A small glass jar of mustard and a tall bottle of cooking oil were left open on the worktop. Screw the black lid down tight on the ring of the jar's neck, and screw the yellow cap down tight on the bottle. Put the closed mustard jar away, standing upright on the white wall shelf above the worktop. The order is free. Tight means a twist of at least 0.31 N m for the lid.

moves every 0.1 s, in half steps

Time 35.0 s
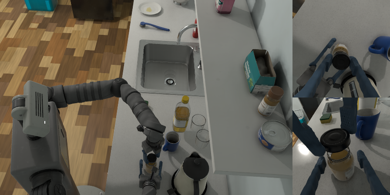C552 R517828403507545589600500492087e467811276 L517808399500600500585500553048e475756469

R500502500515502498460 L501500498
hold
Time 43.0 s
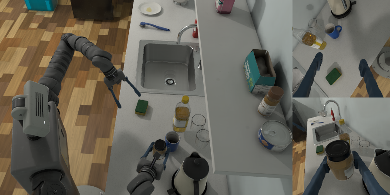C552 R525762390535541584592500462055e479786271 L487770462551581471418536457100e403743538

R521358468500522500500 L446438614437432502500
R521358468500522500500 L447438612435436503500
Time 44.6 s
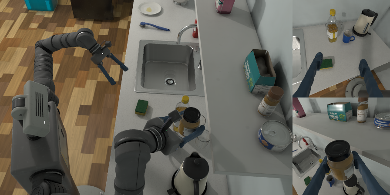C552 R543670361570542558564500423055e486720288 L475756487566564462450500413100e365755539

R546396423501514498500
R540412430501512498500
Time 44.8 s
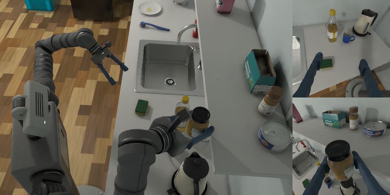C552 R547661355572542556561500421055e483713291 L475756487566564462450500413100e365755539

R531438448
R519466470
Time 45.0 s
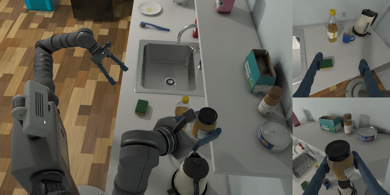C552 R549656350573541554559500420055e481707293 L475756487566564462450500413100e365755539

hold
hold
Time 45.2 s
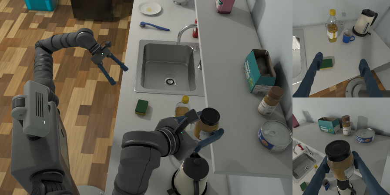C552 R550655349574541554559500419055e480706293 L475756487566564462450500413100e365755539

hold
R523504516
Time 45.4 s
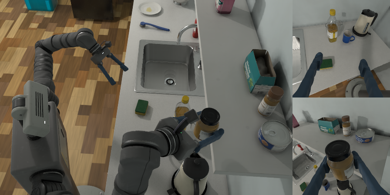C552 R550655349574541554559500419055e480706293 L475756487566564462450500413100e365755539

R547508533e524504535
R571512552
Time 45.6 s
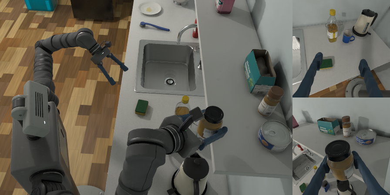C552 R554656353574541554559500419055e481706295 L475756487566564462450500413100e365755539

R581514559
R582514557
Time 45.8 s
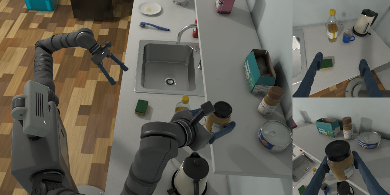C552 R561657358573541554559500419055e484706301 L475756487566564462450500413100e365755539

R577516554
R559520543
